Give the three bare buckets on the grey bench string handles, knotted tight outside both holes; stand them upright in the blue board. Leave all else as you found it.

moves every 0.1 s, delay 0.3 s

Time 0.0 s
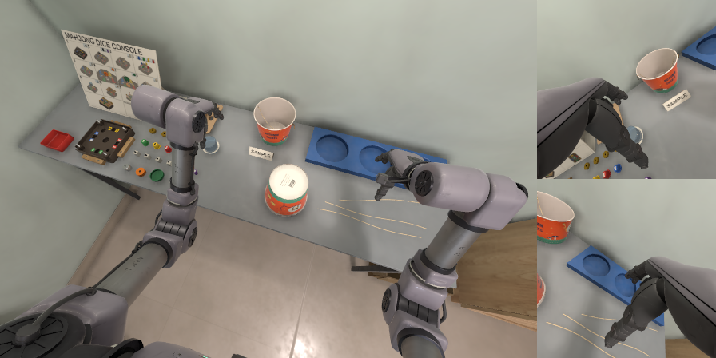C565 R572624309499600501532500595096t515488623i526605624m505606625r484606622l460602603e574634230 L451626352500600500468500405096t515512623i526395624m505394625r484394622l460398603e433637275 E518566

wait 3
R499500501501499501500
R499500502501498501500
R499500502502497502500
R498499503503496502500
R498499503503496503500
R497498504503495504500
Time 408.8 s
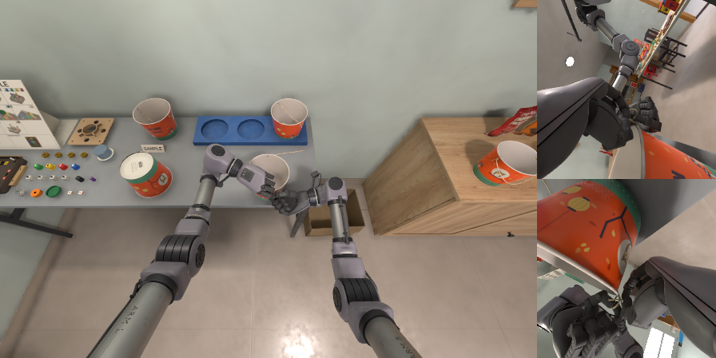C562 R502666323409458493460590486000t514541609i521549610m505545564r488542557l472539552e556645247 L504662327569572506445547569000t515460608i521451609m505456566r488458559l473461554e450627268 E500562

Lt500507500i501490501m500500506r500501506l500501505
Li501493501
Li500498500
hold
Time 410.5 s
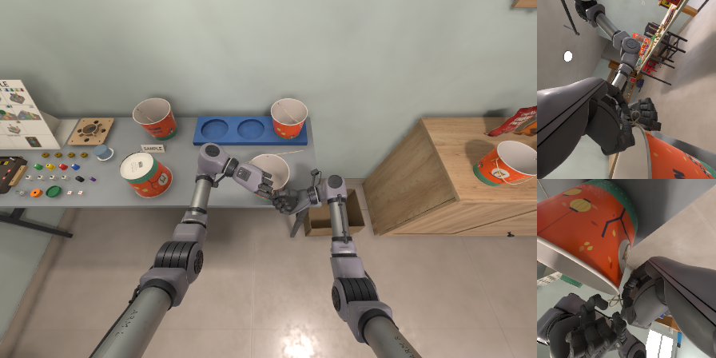C562 R502665323406467495468593484000t514541609i521549610m505545564r488542557l472539552e554645246 L499659327563576516434541563004t515467608i522440610m505457574r489460566l473462560e448634261 E500562

R499497501498503492500 L503495502491471509500i500501500
R499499501 L509496505486472505500t500499500
L512497506482471503500
L512497505481472503500
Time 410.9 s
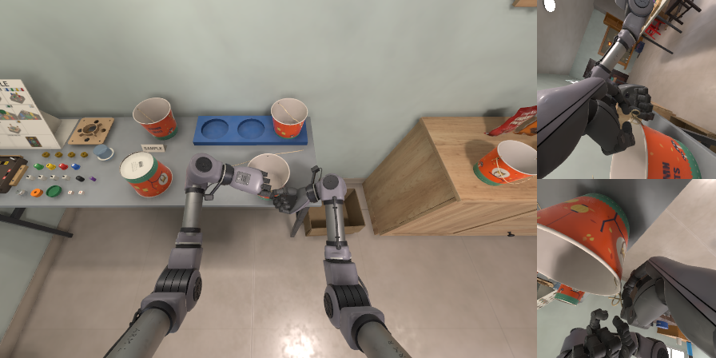C562 R501664324402483502483597482000t514541609i521549610m505545564r488542557l472539552e550646244 L496657327542585533412529536004t515467608i522440610m505457574r489460566l473462560e447642250 E500562

L511498505482473502500
L510498505483475502500
L507499504487481501500
L505498503492488501500
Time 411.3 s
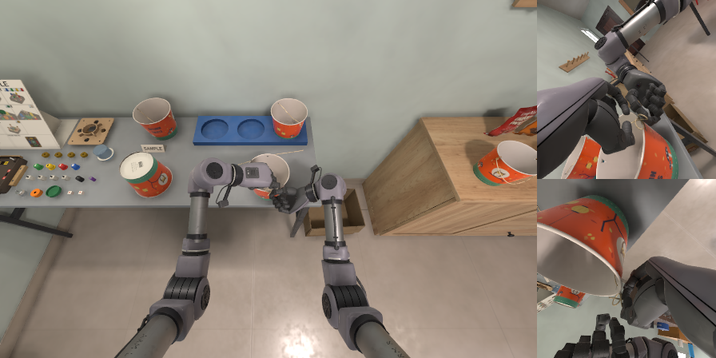C562 R501664324401484502484597481000t514541609i521549610m505545564r488542557l472539552e549646244 L501656329524595521405527484003t515466608i522441610m505457574r489460566l473462560e454644246 E500562

hold
L500499500499499500500
L500500500
hold
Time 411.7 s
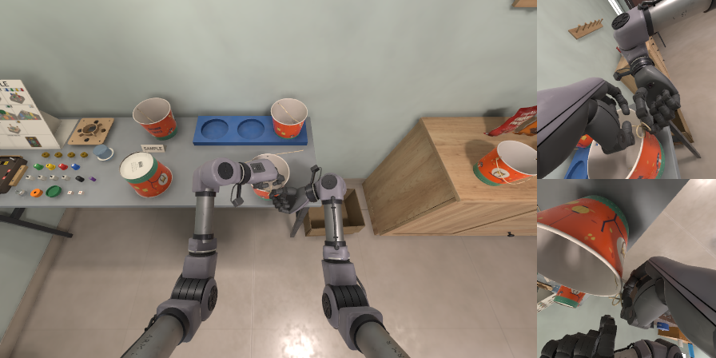C562 R501664324401484502484597481000t514541609i521549610m505545564r488542557l472539552e549646244 L503656330519597512410522462003t515466608i522441610m505457574r489460566l473462560e457644246 E500562

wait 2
L500503501500501502500
L500506503500502503500
L501509505501503504500
L502512506501503505500
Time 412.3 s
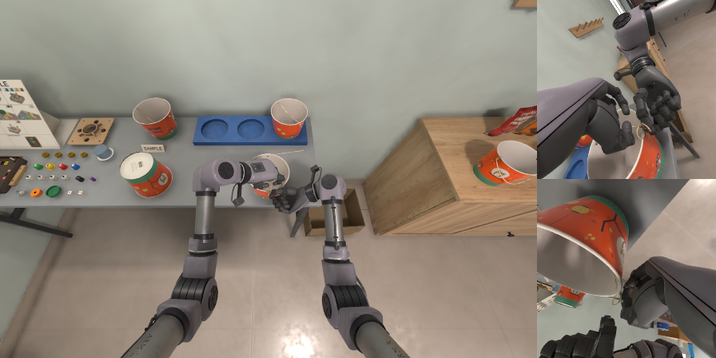C562 R501664324401484502484597481000t514541609i521549610m505545564r488542557l472539552e549646244 L503656330519597512410522462003t515466608i522441610m505457574r489460566l473462560e457643246 E500562

L502514504501502504500
L502513501500501503500
L501510498
L500506497
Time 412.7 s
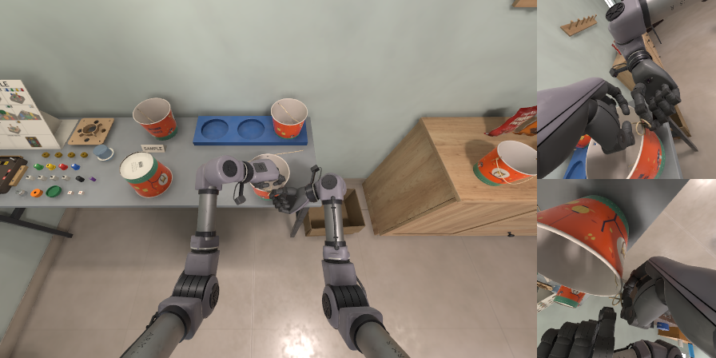C562 R501664324401484502484597481000t514541609i521549610m505545564r488542557l472539552e549646244 L503660332513598512407517466003t515466608i522441610m505457574r489460566l473462560e459642248 E500562

L500504498
L500502498
hold
hold
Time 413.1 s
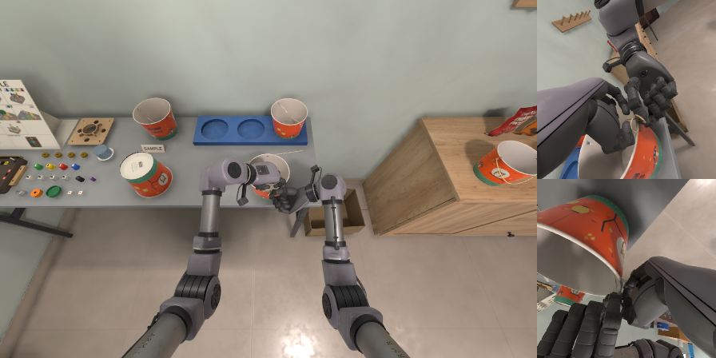C562 R501664324401484502484597481000t514541609i521549610m505545564r488542557l472539552e549646244 L503664332511599512407515466003t515466608i522441610m505457574r489460566l473462560e459643247 E500562

hold
hold
hold
L500499501
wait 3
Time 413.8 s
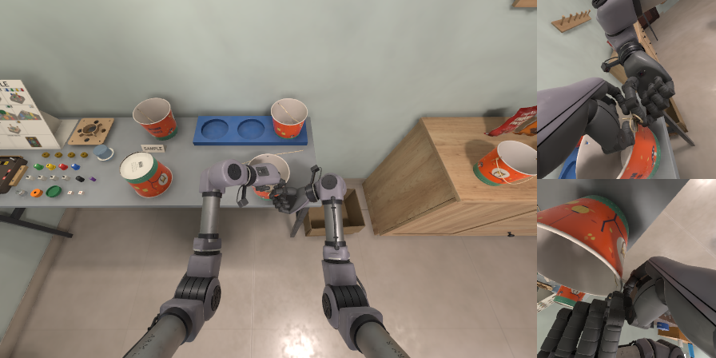C562 R501664324401484502484597481000t514541609i521549610m505545564r488542557l472539552e549646244 L503664332512599512407515466003t515466608i522441610m505457574r489460566l473462560e459643247 E500562

Lt500499500i500502500
Lt500496500i499505500
hold
Lt500496500i499505500
Lt500497500i499505500
Lt500497500i499505499
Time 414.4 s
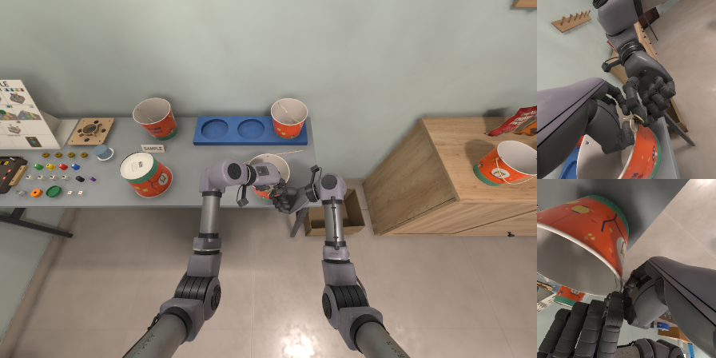C562 R501664324401484502484597481000t514541609i521549610m505545564r488542557l472539552e549646244 L503664332511599512407515466000t515464608i522444610m505457574r489460566l473462560e459643247 E500562

Lt500497500i499505499
Lt500496500i499505498
Lt500496500
Lt500495499
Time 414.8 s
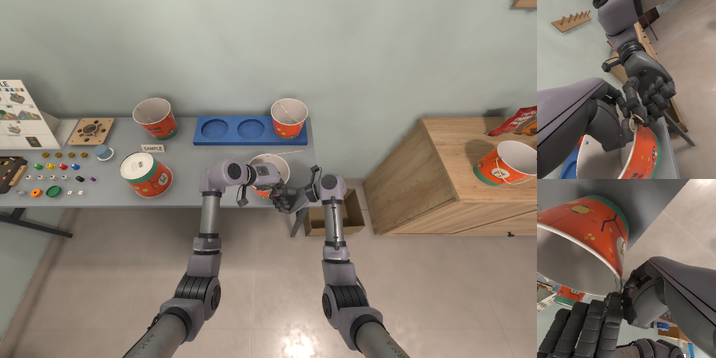C562 R501664324401484502484597481000t514541609i521549610m505545564r488542557l472539552e549646244 L503664332511599512407515466000t515461608i521449610m505457574r489460566l473462560e459643247 E500562

Lt500495499
Lt501498498
Lt501495497i499505497m500500498r500500498l500500498
Lt502493496i500508495m500500497r500500497
Rt502502498i500498497m500499502r500500502l500500502 Lm500500497l500500497
Rt501496499i500506499m500500506r500499505l500499504 Lm500500497r500500497
Rt501492501i501510500m500500506r500498508l501498506 Lm500500497r500500497l500500498
Rt501492501i501510501m500500506l500498506 Lm500500497l500500498
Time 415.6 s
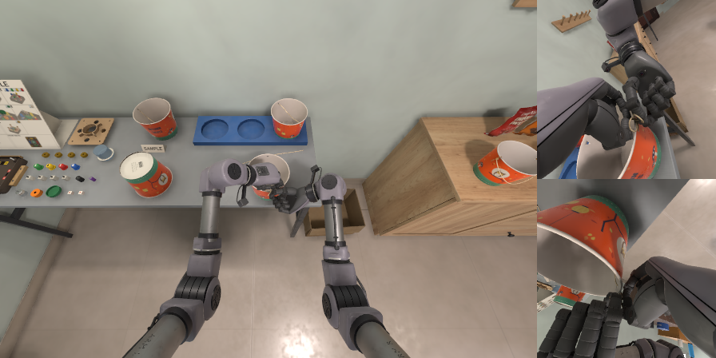C562 R501664324401484502484597481000t514541609i521549610m505545564r488542557l472539552e549646244 L503664332511599512407515466000t515459609i521451609m505456573r489460565l473462558e459643247 E500562

Rt500495500m500499505r500499504 Lm500500497r500500497l500500498
Rm500499504 Lm500500497l500500498
Lm500500497r500499497l500499498
Lm500500497l500499498
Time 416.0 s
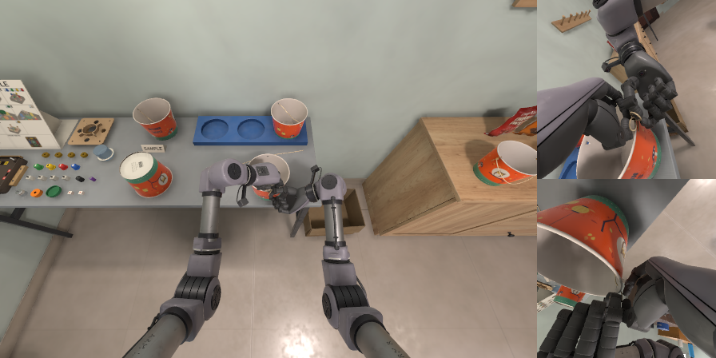C562 R501664324401484502484597481001t516535609i522558610m505544570r489540564l473537558e549646244 L503664332511599512407515466000t515459609i521451609m505456569r489460561l473462556e459643247 E500562

Lm500500497r500499498l500499498
Lm500499498r500499498l500499498
hold
Lm500499499r500499499l500499499
R503500500 Lr500499499
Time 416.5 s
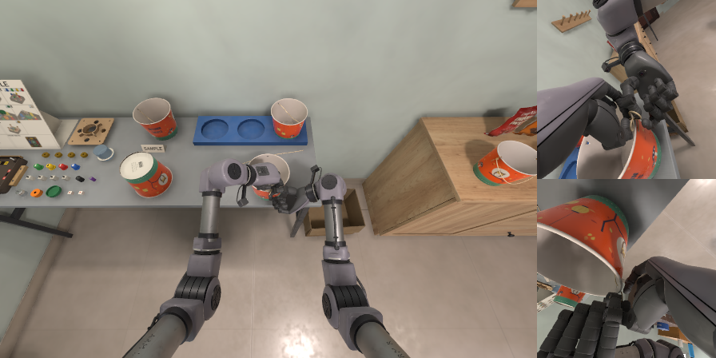C562 R501664324401484502484597481004t515533608i522560610m505543574r489540566l473537560e549646244 L503664332511599512407515466000t515459609i521451609m505456563r488459557l472461552e459643247 E500562

R507500500501500500500
R513500499503499500500 L500499499503502500500r500499500
R517498498508497501500 L500498497507505500500
R521491498517493501500 L499496494514509501500
R522484498526489502500 L498494492520514502500
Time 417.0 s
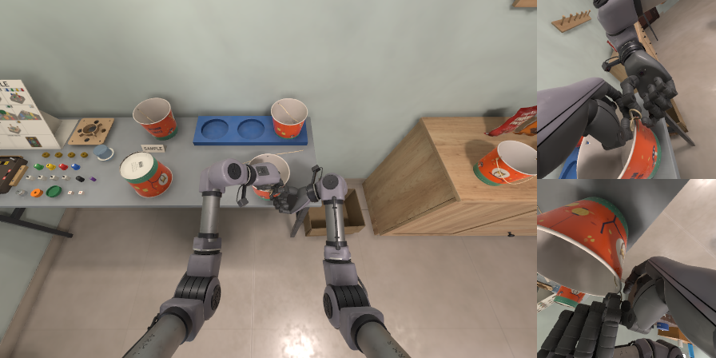C562 R502664324401484502484597482004t515533608i522560610m505543574r489540566l473537560e550646244 L503664332511599512407515466000t515459609i521451609m505455563r488458555l472460551e459643247 E500562

R521481499533485503500 L498494490525518503500
R517482501535483503500 L497496490528520504500
R510485506534482502500 L498499489531523505500
R503488511534480501500 L498502488533525506500
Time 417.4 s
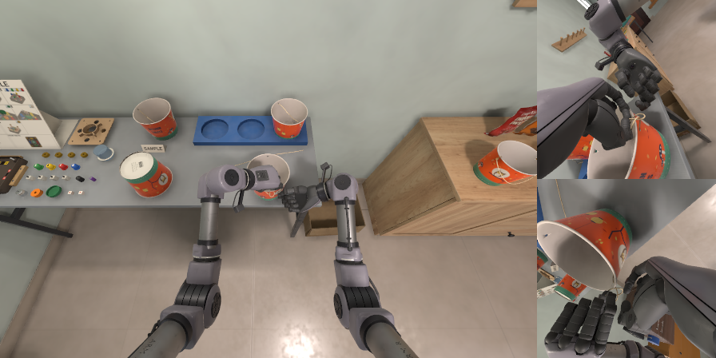C562 R511660322403483484482598509004t515533608i522560610m505543574r489540566l473537560e560646244 L503662330513593533403518487000t515459609i521451609m505455563r488457556l472460551e459646239 E500562

R498491514533479500500 L498505489533526506500
R496492515534479499500 L498507490533527507500
R496493515533479499500 L498507491533526507500
R496493514532479499500 L498507491533526506500
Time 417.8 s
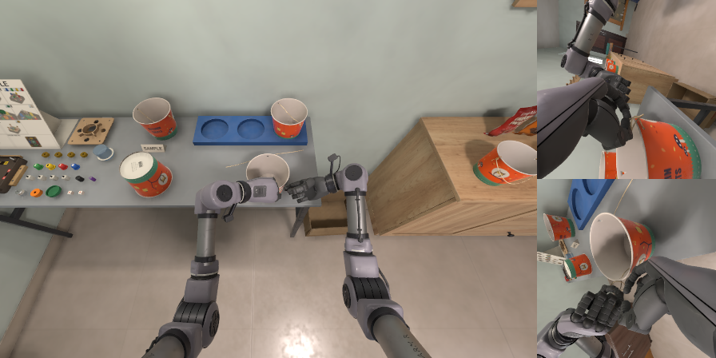C562 R515654324412496452470582549004t515533608i522560610m505543574r489540566l473537560e561641254 L503661326523572566404507526000t515459609i521451609m505455563r488457556l472460551e458650229 E500562

R495494514532479498500 L498508492533526506500
R492496513531478498500 L498509493534526507500
R489501513528478497500 L498511494535524506500
R486505513526477496500 L498513494536523506500
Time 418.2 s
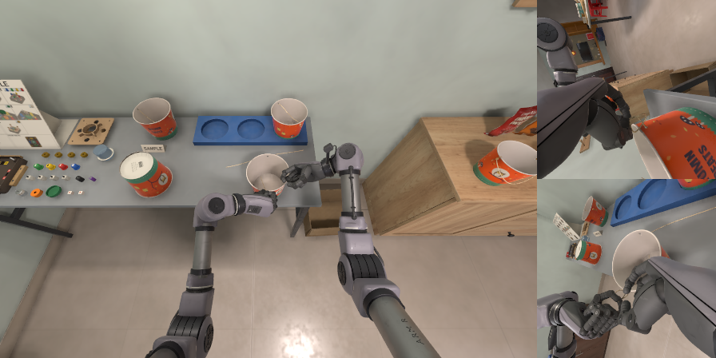C562 R514652330431525432451553569004t515533608i522560610m505543574r489540566l473537560e556633265 L503663323546539579421477557000t515459609i521451609m505455563r488457556l472460551e454652224 E500562

R484508513525477494500 L498514495536522506500
R483509513524477494500 L499514496537521505500
R484509512523477494500 L499513498535520504500
R485509511522479494500 L499512498533519504500
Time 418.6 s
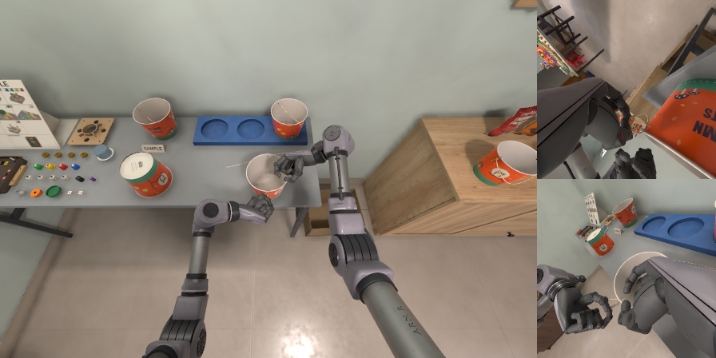C562 R511654334452552429432529567004t515533608i522560610m505543574r489540566l473537560e550625272 L503666320568509572444443560000t515459609i521451609m505455563r488457556l472460551e451653222 E500562

R489507508517484495500 L499508499525514504500
R493505505510490497500 L500505499516509503500
R498503502505495499500 L501503499
L501501500502501500500
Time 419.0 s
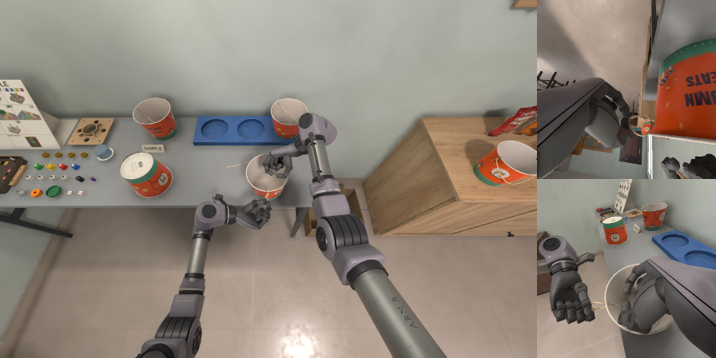C562 R505659340482579442413515547004t515533608i522560610m505543574r489540566l473537560e540612279 L503671317588482544466413534000t515459608i521451609m505455563r488457556l472460551e448652224 E500562

L500500500
hold
hold
R498503500501498499500t500499500
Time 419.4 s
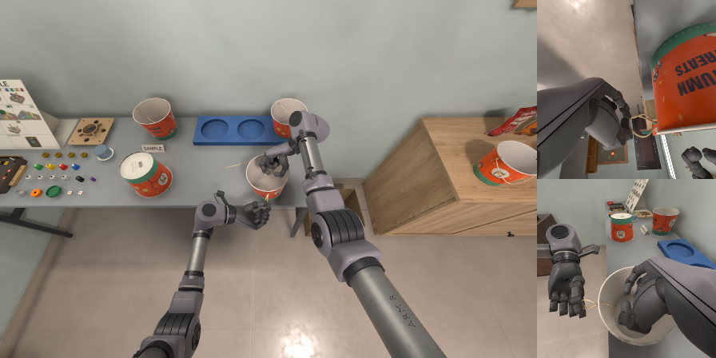C562 R504660341487583446410513542004t515533608i522560610m505543574r489540566l473537560e539611280 L503672317591480537469409527000t515459608i521451609m505455563r488457556l472460551e447652225 E500562

R496508498502496498500
R492515496504490495500
R488523494506485493500
R489525493508482492500
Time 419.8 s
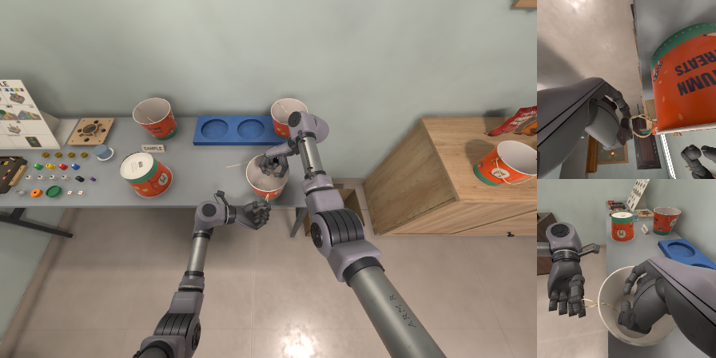C562 R503661341488584447410513541004t515533608i522560610m505543574r489540566l473537560e538611280 L503672317591480537469409527000t515459608i521451609m505455563r488457556l472460551e447652225 E500562

R493525491508481492500
R498520490507483492500
R502515490506487494500
R503511491504492496500
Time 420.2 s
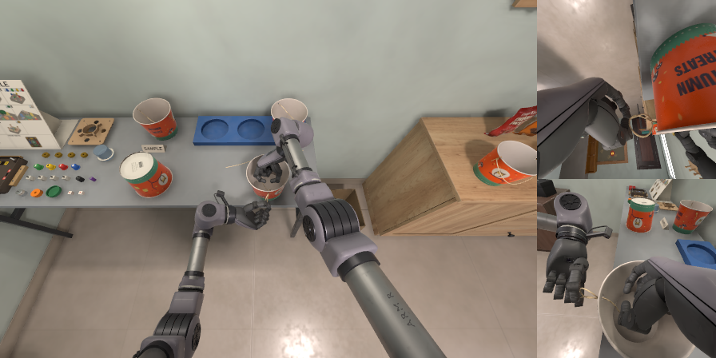C562 R500672338510589455404521519005t515532608i522560610m505543574r489540566l473537560e532601283 L503672317591480537469409527000t515459608i521451609m505455563r488457556l472460551e447652225 E500562

R504506492501496498500
R502502497
R501500499
hold
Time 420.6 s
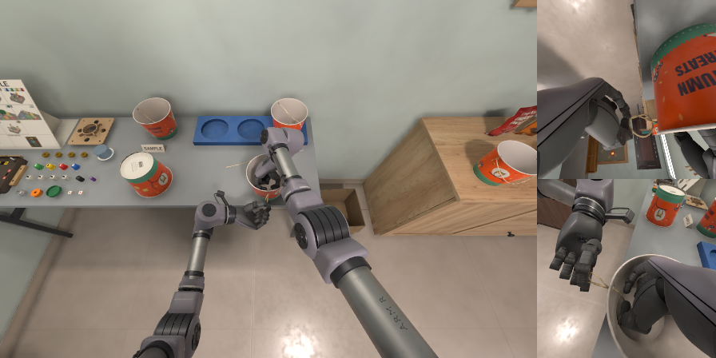C562 R501677335521590463404526507005t515532608i522560610m505543574r489540566l473537560e529607278 L503672317591480537469409527000t515459608i521451609m505455563r488457556l472460551e447652225 E500562

hold
hold
L500500500
hold
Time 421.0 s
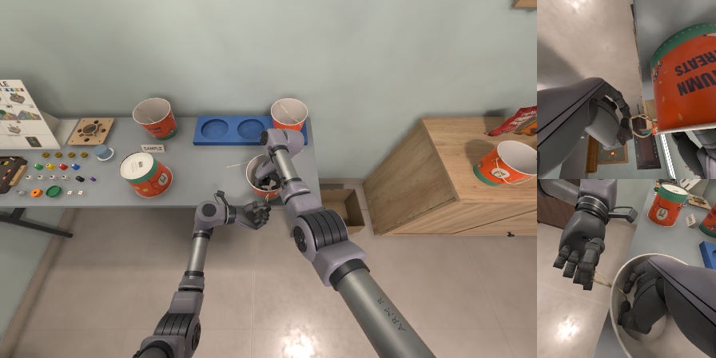C562 R502677334522590463404526507005t515532608i522560610m505543574r489540566l473537560e529608278 L503672317591480537469409527000t515459608i521451609m505455563r488457556l472460551e447652225 E500562

R499500501
hold
hold
hold
Rt500501500i500499499
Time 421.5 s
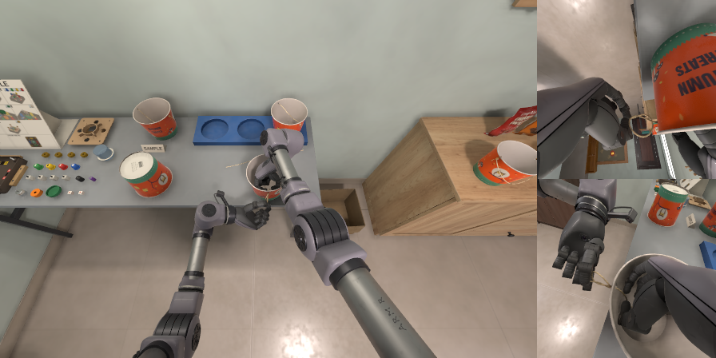C562 R501677335522590463404526507005t515532608i522560610m505543574r489540566l473537560e529607279 L503672317591480537469409527000t515459608i521451609m505455563r488457556l472460551e447652225 E500562

Rt500504500i499496499
Rt500505500i499495500
hold
Rt500503500i499495500
Rt500503500i499495500
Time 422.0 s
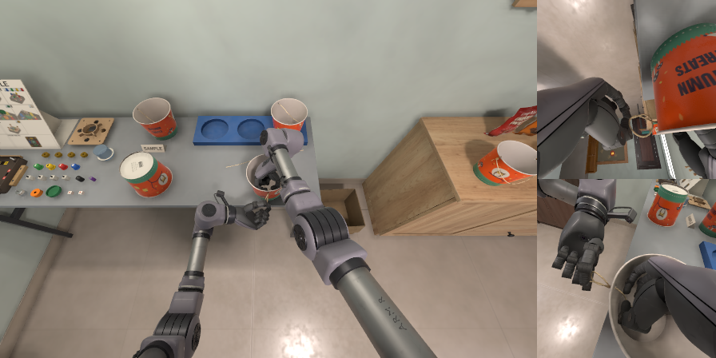C562 R501677335522590462404526507001t515534608i522558609m505543574r489540566l473537560e529607278 L503672317591480537469409527000t515459608i521451609m505455563r488457556l472460551e447652225 E500562

Rt500503500i499495500
Rt500504500i500496499
Rt500504500i499495498
Rt500505499
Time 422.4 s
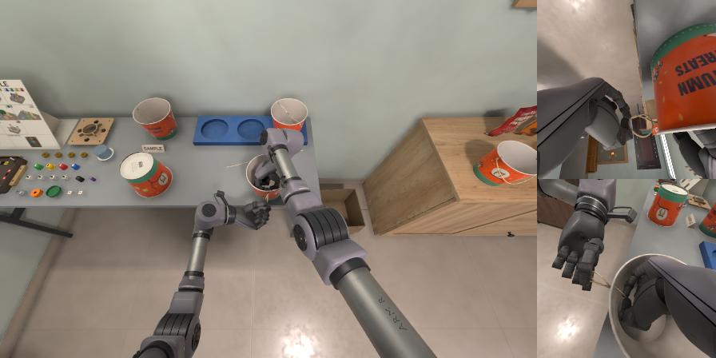C562 R501677335522590462404526507000t515538609i521551610m505543574r489540566l473537560e529607278 L503672317591480537469409527000t515459608i521451609m505455563r488457556l472460551e447652225 E500562

Rt500505499
Rt500505499
Rt501502499
Rt501504497i499495497m500500498r500501498l500500498
Rt502507496i500492495m500500497r500500497l500500497
Rm500500497
Rm500500497r500500497l500500497
Rm500500497r500500497
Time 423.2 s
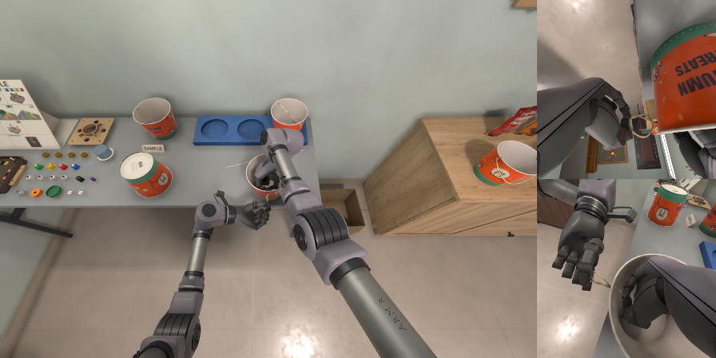C562 R501677335522590462404526507000t515541609i521549610m505544573r489540565l473537559e529607278 L503672317591480537469409527000t515459608i521451609m505455563r488457556l472460551e447652225 E500562

Rm500500497l500500498
Rm500500497r500500497l500500498
Rm500500497l500501498
Rm500500497r500501497l500501498
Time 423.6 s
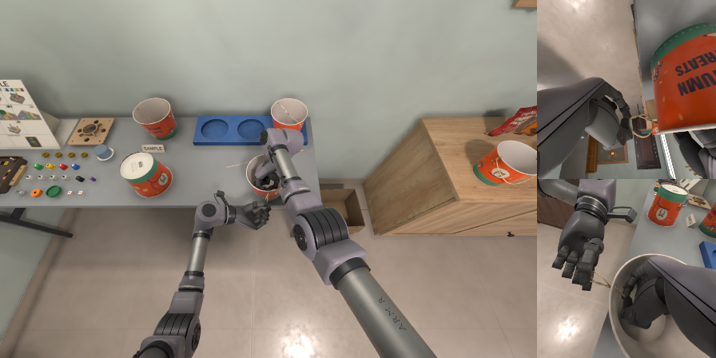C562 R501677335522590462404526507000t514541609i521549609m505544569r489540561l473537555e529607278 L503672317591480537469409527000t515459608i521451609m505455563r488457556l472460551e447652225 E500562

Rm500500497l500501498 Lt502491495i499508494
Rm500500497r500501498l500501498
Rm500501498r500501499
Rr500501499l500501499
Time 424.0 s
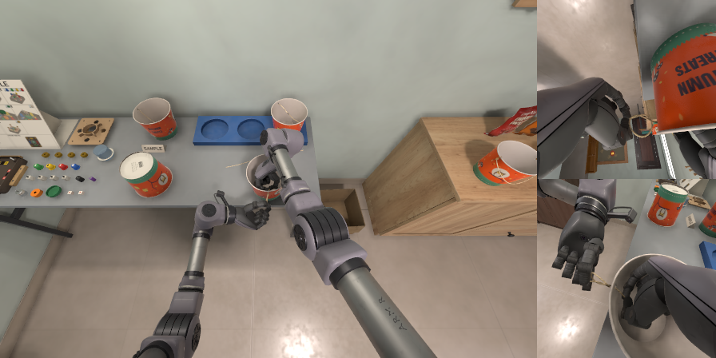C562 R501677335522590462404526507000t514541609i521549609m505544566r489540558l473538553e529607278 L503672317591480537469409527000t515459608i521451609m505455563r488457556l472460551e447652225 E500562

Rm500501499r500501499l500501499
Rr500501499
hold
R500498501501501501500t502508496i499493495 L500500501501502501500t503492496
R501495503502503503500 L499500502502504501500
R503490507503506506500 L498500504503507501500
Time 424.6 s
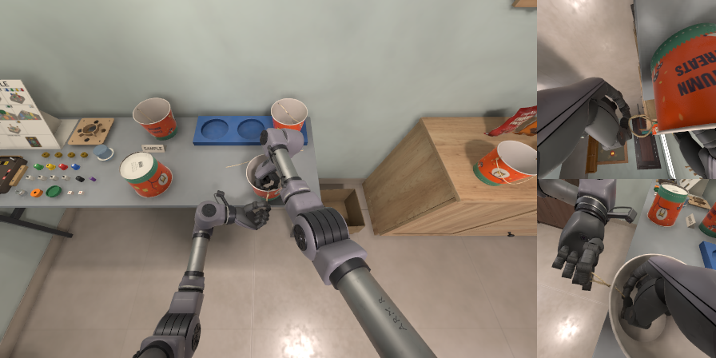C562 R501677335522590462404526507000t514541609i521549609m505545563r488543556l472540551e529607278 L503672317591480537469409527000t514458608i521452609m505455563r488457556l472460551e447652225 E500562

R505484511503510509500t503508496 L498500506504511501500
R508481514504513512500 L497499508506515502500
R511480515505514514500 L497499509507517502500
R513481516506515514500 L496499509508518502500
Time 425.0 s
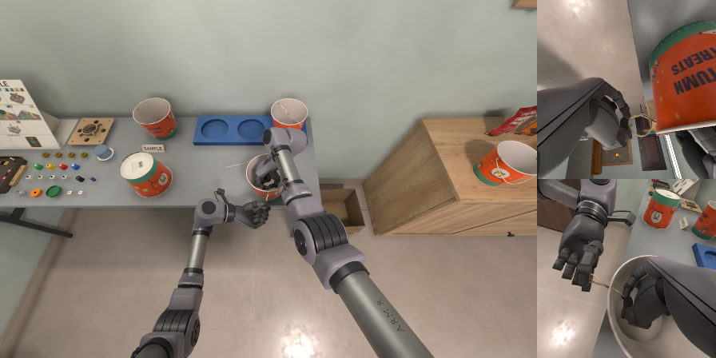C562 R502674337513592464403519514000t514542608i521549609m505545563r488543556l472540551e531614275 L503672318594480529472408526000t514458608i521452609m505455563r488457556l472460551e446650231 E500562

R513482517505515514500 L497499509508518501500
R512484519505514514500 L497500510507517501500i500507495
R511487522505513513500 L498500510507517501500
R510489521504511511500 L498499508507515501500
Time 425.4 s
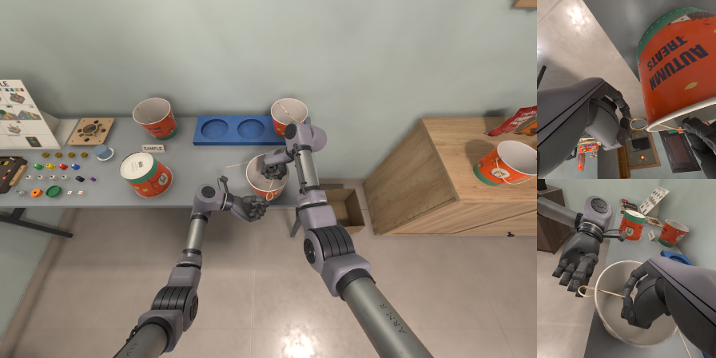C562 R505666343491595470405502532000t514542608i521549609m505545563r488543556l472540551e537621272 L502671320598481507480405523000t514458608i521452609m505455563r488457556l472460551e445646242 E500562

R509490519503509509500 L498499505505511501500
R507492515502507507500 L498500503503507501500
R506494512502504504500
R503496508501503502500 L500500501501501500500
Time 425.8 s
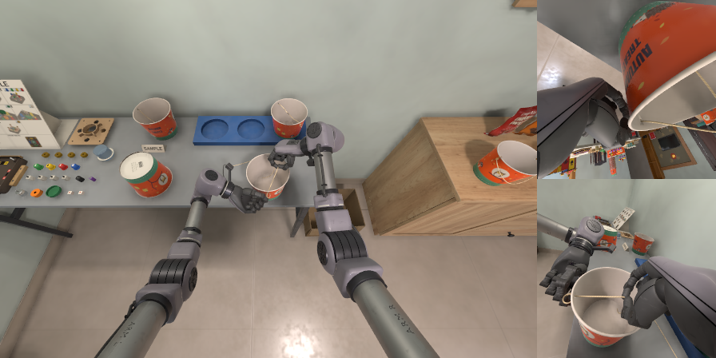C562 R509660353467593481415481550000t514542608i521549609m505545563r488543556l472540551e546624272 L500671323596483479486402516000t514458608i521452609m505455563r488457556l472460551e444636259 E500562

R502498505501502501500
R501499503
hold
hold
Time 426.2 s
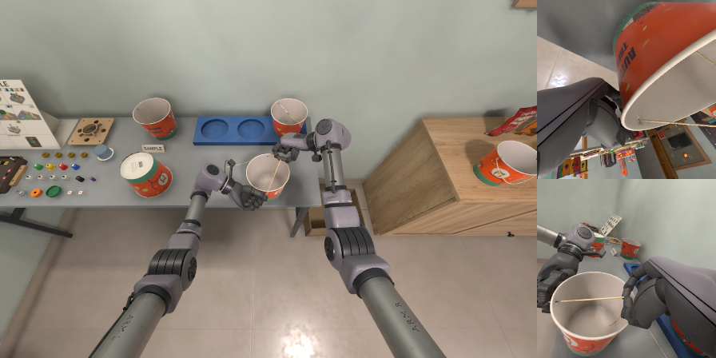C562 R510657357462591485420475554000t514542608i521549609m505545563r488543556l472540551e548623274 L500671323595484474487402515000t514458608i521452609m505455563r488457556l472460551e444634261 E500562

hold
hold
hold
hold
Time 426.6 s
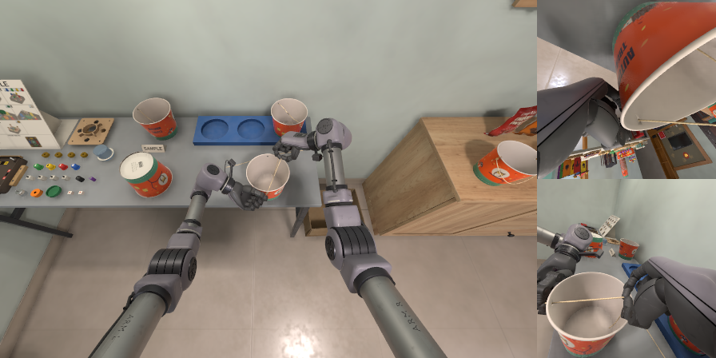C562 R511657358461591485420475555000t514542608i521549609m505545563r488543556l472540551e549622274 L500671323595484474487402515000t514458608i521452609m505455563r488457556l472460551e444634261 E500562

R500500499
hold
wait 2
L500501499
R500500501 L499501497
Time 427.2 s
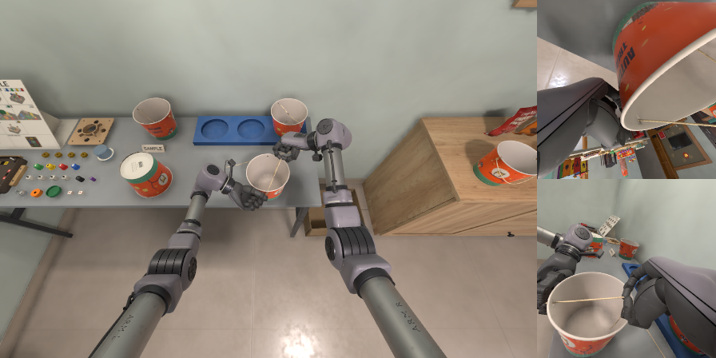C562 R511657358461591485420475555000t514542608i521549609m505545563r488543556l472540551e549623274 L500671323595484474487402515000t514458608i521452609m505455563r488457556l472460551e444634261 E500562

R501500501 L498502496
L498502496
hold
hold
R500499501
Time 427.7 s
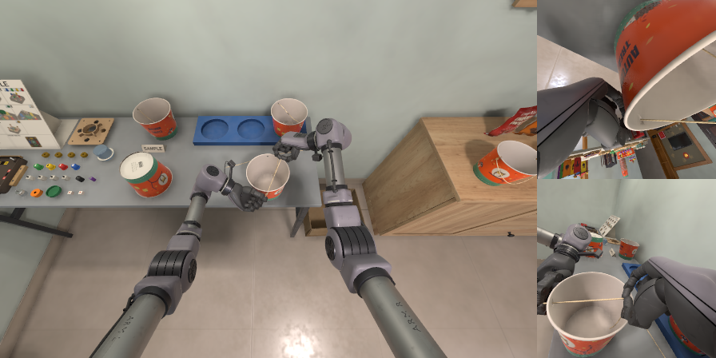C562 R511657358461591485420475555000t514542608i521549609m505545563r488543556l472540551e549622274 L500672322595484474487402515000t514458608i521452609m505455563r488457556l472460551e444635260 E500562

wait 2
R501499501 L500501499
R501499502 L499501498
R501499502 L499501498
hold
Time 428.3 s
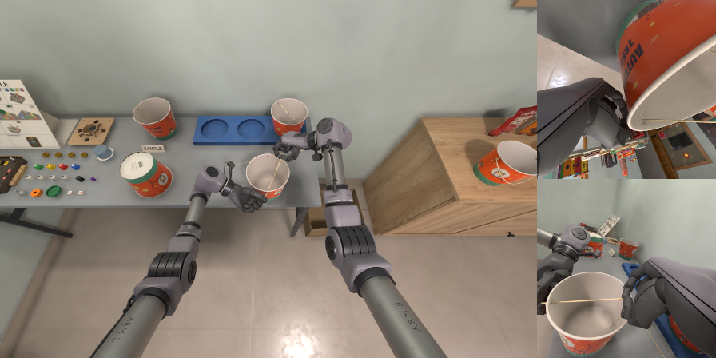C562 R511657358461591485420475555000t514542608i521549609m505545563r488543556l472540551e549622274 L499672322595484474487402515000t514458608i521452609m505455563r488457556l472460551e444636259 E500562

hold
hold
hold
hold
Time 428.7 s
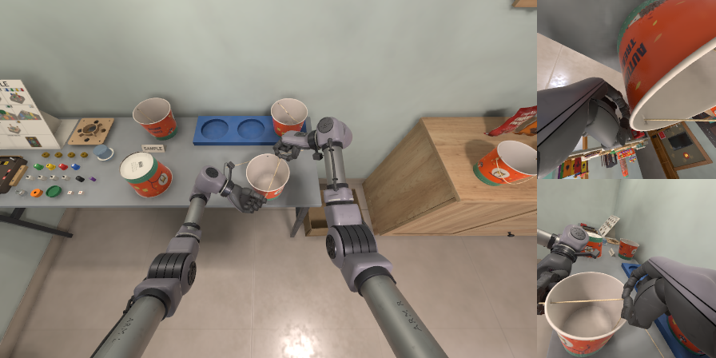C562 R511657359461591485420475555000t514542608i521549609m505545563r488543556l472540551e549621275 L499672321595484474487402515000t514458608i521452609m505455563r488457556l472460551e443636259 E500562

R501499502 L500501499
L499501498
R501498502
hold
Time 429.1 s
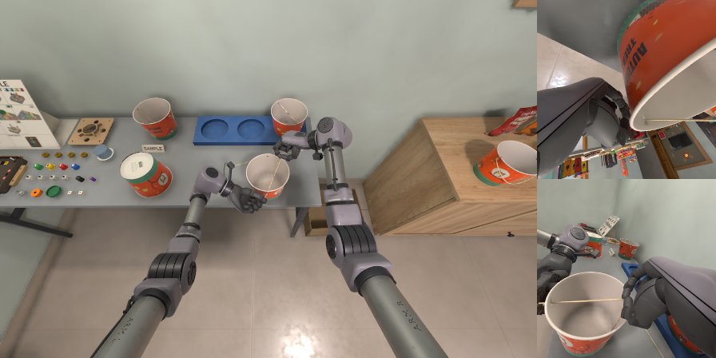C562 R511657359461591485420475555000t514542608i521549609m505545563r488543556l472540551e549621275 L499672321595484474487402515000t514458608i521452609m505455563r488457556l472460551e443636259 E500562

hold
hold
L499501499
L499501498
L499502497
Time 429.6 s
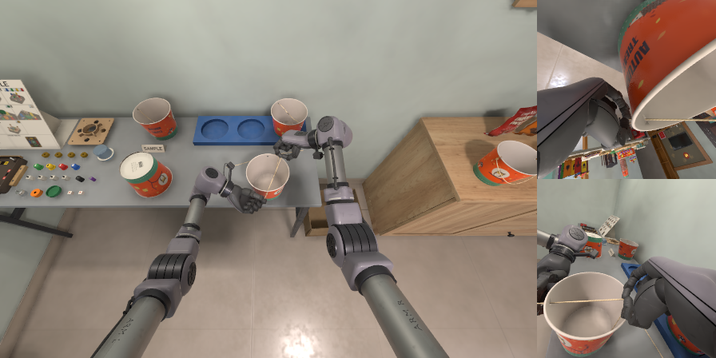C562 R511656359461591485420475555000t514542608i521549610m505545563r488543556l472540551e549621275 L499672321595484474487402515000t514458608i521452609m505455563r488457556l472460551e443636258 E500562

L499502497
hold
hold
hold
hold
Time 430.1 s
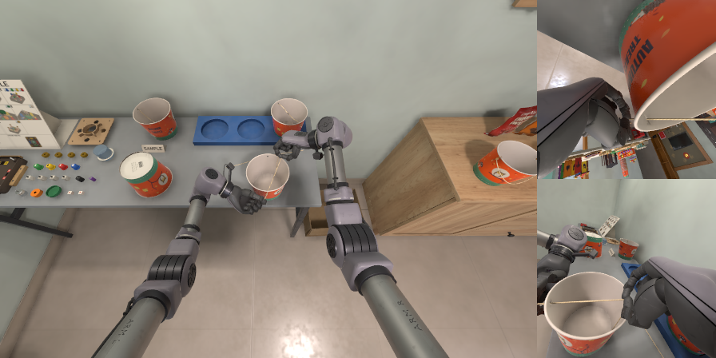C562 R511657359461591485420475555000t514542609i521548610m505545563r488543556l472540551e549621275 L499673320595484474487402515000t514458608i521452609m505455563r488457556l472460551e443637258 E500562

hold
L499501498
L498502497
L498502497
Ri500492495
Lt503493497
hold
Ri499492494
